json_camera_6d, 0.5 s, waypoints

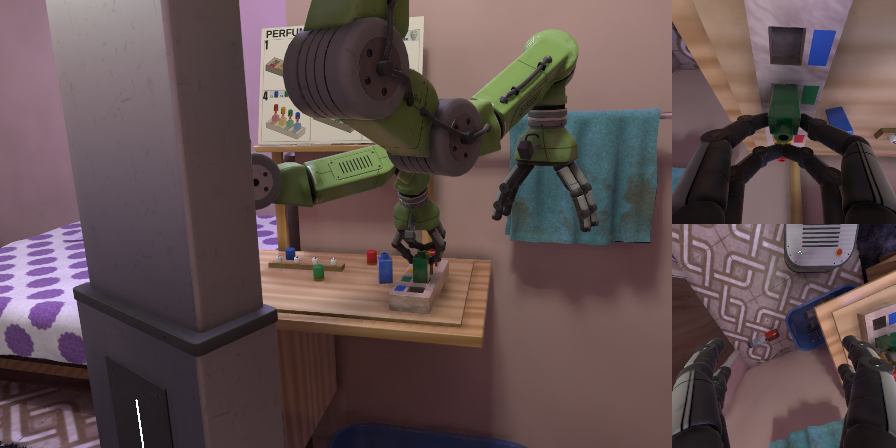R 350 -14 952, 6 96 26, -76 -13 64, 126, tips 18 -74 147, 18 74 147, -18 74 147, -18 -74 147. L 189 64 1230, 21 75 63, -94 -2 34, 25, tips 19 20 145, 18 -21 146, -18 -6 140, -18 4 140. Base. Camera 472, -4 -97 -24
{"right": {"position": [0.350, -0.014, 0.952], "rotation": [-0.650, 0.234, -0.723, -0.758, -0.126, 0.640], "gripper": 0.126, "thumb": [0.018, -0.074, 0.147], "index": [0.018, 0.074, 0.147], "middle": [-0.018, 0.074, 0.147], "ring": [-0.018, -0.074, 0.147]}, "left": {"position": [0.189, 0.064, 1.230], "rotation": [-0.269, 0.659, -0.702, -0.941, -0.023, 0.339], "gripper": 0.025, "thumb": [0.019, 0.020, 0.145], "index": [0.018, -0.021, 0.146], "middle": [-0.018, -0.006, 0.140], "ring": [-0.018, 0.004, 0.140]}, "base": [0.000, 0.000, 0.000]}

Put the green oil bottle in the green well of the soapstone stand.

{"right": {"position": [0.349, -0.014, 0.953], "rotation": [-0.654, 0.239, -0.718, -0.754, -0.128, 0.644], "gripper": 0.126, "thumb": [0.018, -0.074, 0.147], "index": [0.018, 0.074, 0.147], "middle": [-0.018, 0.074, 0.147], "ring": [-0.018, -0.074, 0.147]}, "left": {"position": [0.190, 0.077, 1.233], "rotation": [-0.270, 0.658, -0.703, -0.941, -0.024, 0.339], "gripper": 0.010, "thumb": [0.019, -0.007, 0.133], "index": [0.018, 0.018, 0.126], "middle": [-0.018, 0.015, 0.129], "ring": [-0.018, -0.016, 0.128]}, "base": [0.000, 0.000, 0.001]}
